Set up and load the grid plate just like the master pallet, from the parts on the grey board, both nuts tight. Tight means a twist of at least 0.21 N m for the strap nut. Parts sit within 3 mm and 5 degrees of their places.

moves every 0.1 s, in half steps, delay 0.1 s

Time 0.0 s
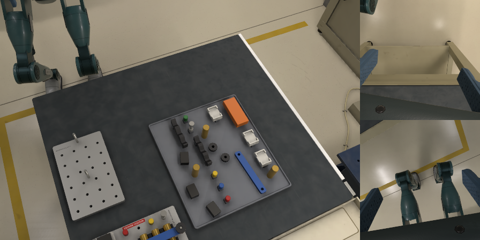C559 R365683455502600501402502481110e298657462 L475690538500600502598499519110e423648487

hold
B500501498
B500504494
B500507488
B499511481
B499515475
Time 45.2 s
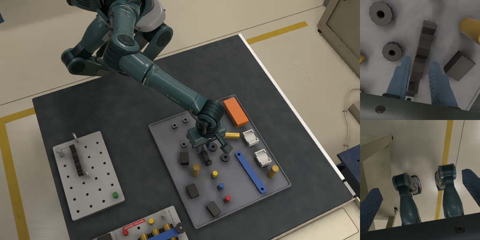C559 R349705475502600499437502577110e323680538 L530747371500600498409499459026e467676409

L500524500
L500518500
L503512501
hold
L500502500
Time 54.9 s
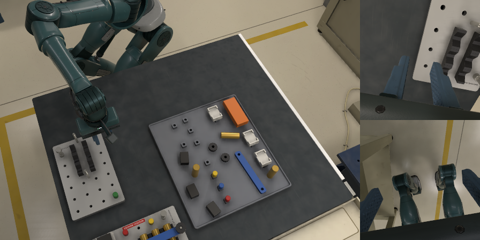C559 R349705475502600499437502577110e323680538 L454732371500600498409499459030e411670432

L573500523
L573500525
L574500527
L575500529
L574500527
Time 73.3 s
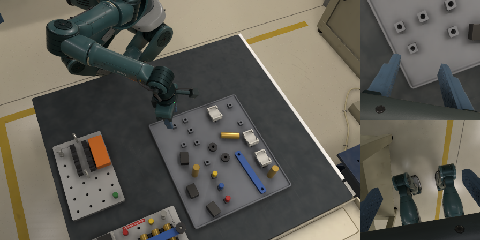C559 R349705475502600499437502577110e323680538 L506735394518598502483505402052e427674418

L570504529497466495500
L572504528499466494500
L572502528499468494500
L570502529499468494500
L569504528497466492500
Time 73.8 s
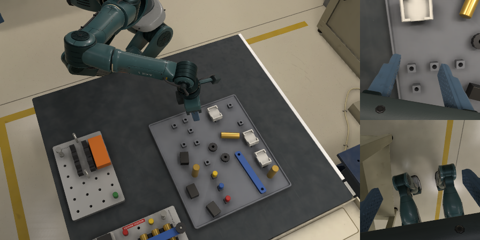C559 R349705475502600499437502577110e323680538 L525736402523597506515503401052e440678412

L559502522497466492500
L545504519497470495500
L536518515498482497500
L529532512
L519532507
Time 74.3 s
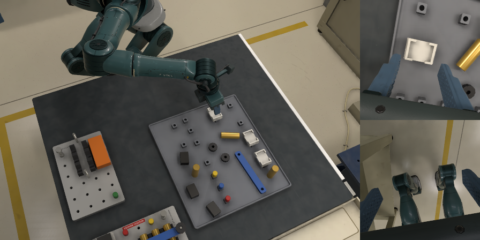C559 R349705475502600499437502577110e323680538 L539738408525596511541499409052e452681408

L507524503
L500512500
hold
hold
L500502500500500500514
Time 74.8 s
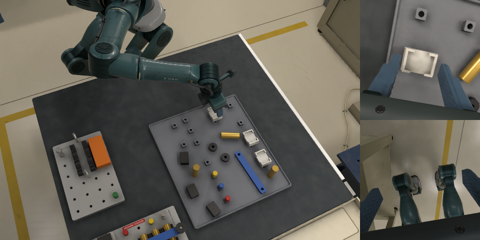C559 R349705475502600499437502577110e323680538 L541744409525596511541499409052e454683407

L500504500
L500508500
L500512500
L499516498
L499518498
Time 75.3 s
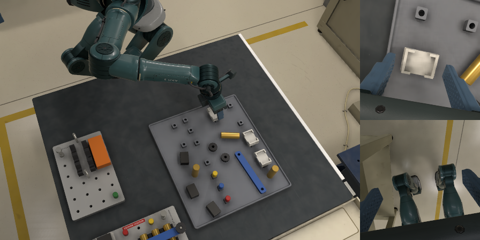C559 R349705475502600499437502577110e323680538 L541746409525596511541499409066e455683407

L500518500
L500518500
L499516498
L499514498
L502510499
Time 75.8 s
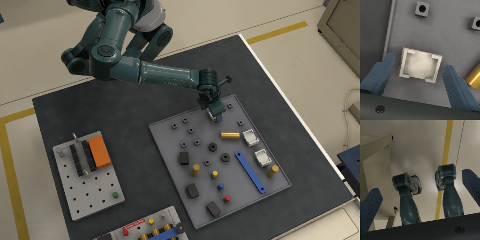C559 R349705475502600499437502577110e323680538 L541751409525596511541499409066e455685407

L503506501
hold
hold
hold
L499500498500500500460
L499500498500500500460
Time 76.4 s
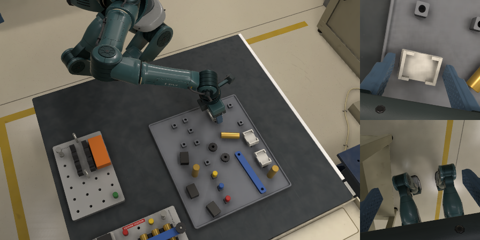C559 R349705475502600499437502577110e323680538 L542752409525596511541499409065e455685407

L500500500500500500460
L500500500500500500460
L500500500500500500490
L500500500500500500490
L500500500500500500490
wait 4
L500492500
L499480503
L499466503
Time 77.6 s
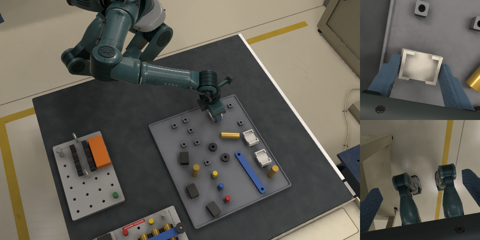C559 R349705475502600499437502577110e323680538 L541751409525596511541499409053e455685407

L500452500
L494440494
L483436487500502500500
L472454478500512500500
L464478468500522500500
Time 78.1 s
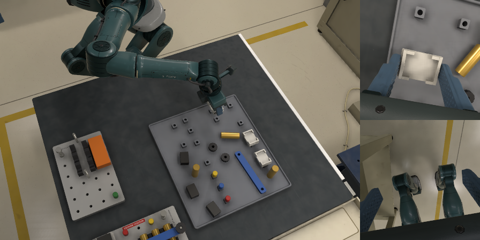C559 R349705475502600499437502577110e323680538 L540737408526596510541499409053e452681408

L454494460500528500500
L446500451500528500500
L440502450500528500500
L438502449501528502500
L438500449501528502500
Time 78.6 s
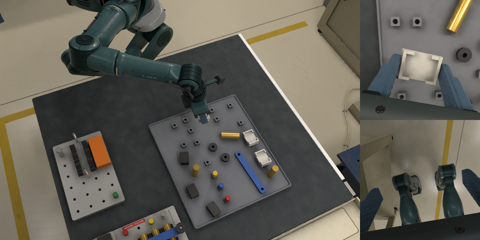C559 R349705475502600499437502577110e323680538 L527735396528596504517499401053e440679411

L439500448500530500500
L442502449500530500500
L442502449500528500500
L443502451500528500500
L443504451498528501500
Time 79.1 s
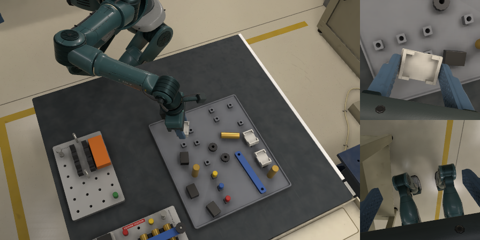C559 R349705475502600499437502577110e323680538 L511735382528596497490500401053e430679415

L439502448498530501500
L437500448500530500500
L438500447500528500500
L442502444498528501500
L440500446498528501500
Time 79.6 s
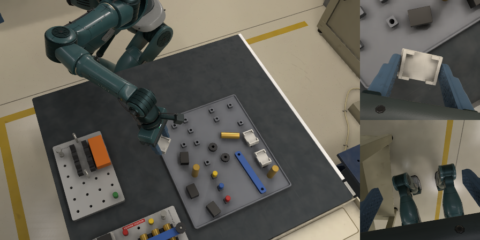C559 R349705475502600499437502577110e323680538 L495736367526596490463500407053e423680419

L437498448500528500500
L434500451500530500500
L435504453500530500500
L438502449500528500500
L438502447500528500500
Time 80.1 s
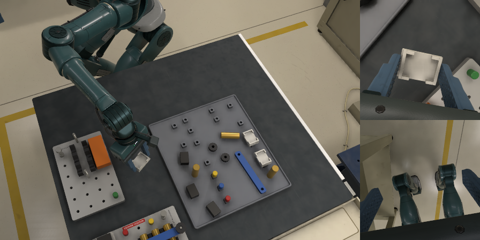C559 R349705475502600499437502577110e323680538 L479736353522596483439500421053e420681420

L439502448498528501500
L439502448499530503500
L439498448498530501500
L439500451500528500500
L442500456500528500500
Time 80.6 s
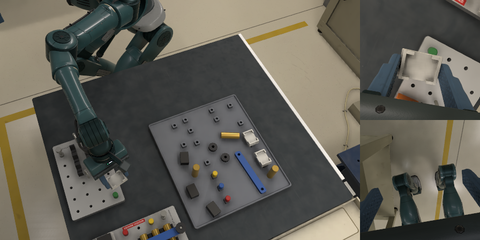C559 R349705475502600499437502577110e323680538 L462736338516596478420500440053e423683418

L448504459498528501500
L457520465498522501500
L466536472498514501500
L480546484
L496546493500502500500
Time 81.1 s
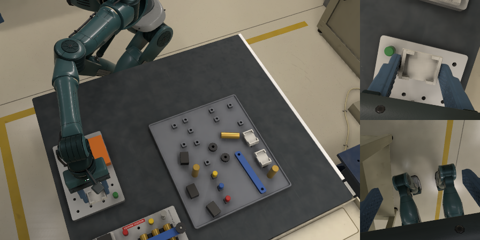C559 R349705475502600499437502577110e323680538 L449741327511596475409500459053e429688414

L500536500
L501524502
L499512503
hold
hold
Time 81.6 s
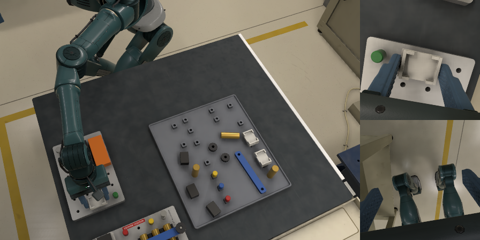C559 R349705475502600499437502577110e323680538 L449749327511596475409499460053e428693413

hold
L501500497
L500502496
L500504496
L498504497
hold
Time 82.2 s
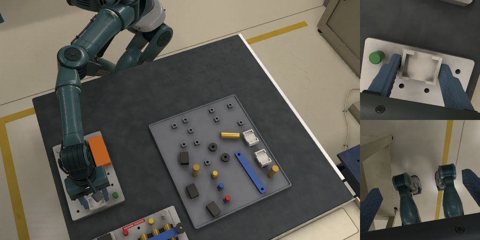C559 R349705475502600499437502577110e323680538 L449750326511596475408500460053e429693413

hold
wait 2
L501502502
hold
L500504500
L500506500
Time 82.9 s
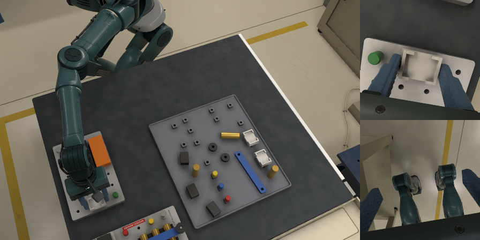C559 R349705475502600499437502577110e323680538 L449750326511596475408499460053e429694413

L499508498
L499510498
L500508500
L500504500
L499506498
